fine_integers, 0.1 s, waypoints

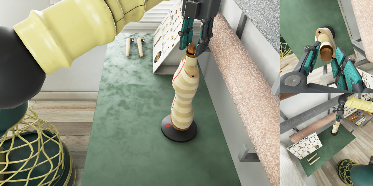R 731 -439 366, -1 -1 -100, 46 -89 0, 39. Base. Camera 373 -929 698, 28 70 -66, 93 -36 1
73103,-43876,36562,30476,7363,-140,3878,0,0,0

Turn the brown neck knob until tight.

73167,-43809,36490,30542,7232,-107,0,-13,1,1
